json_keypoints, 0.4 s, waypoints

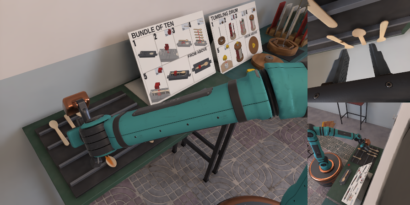R 586 477 58, 78 10 -61, -13 99 -1, 36. Camera 42 538 618, 64 -39 -65, -49 -87 4
{"arm": {"points": [491.8, 465.2, 131.1, 589.6, 449.1, 57.8, 582.2, 505.1, 57.4]}}

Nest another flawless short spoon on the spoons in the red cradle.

{"arm": {"points": [518.3, 471.3, 97.8, 616.3, 458.1, 24.1, 607.5, 513.9, 24.0]}}
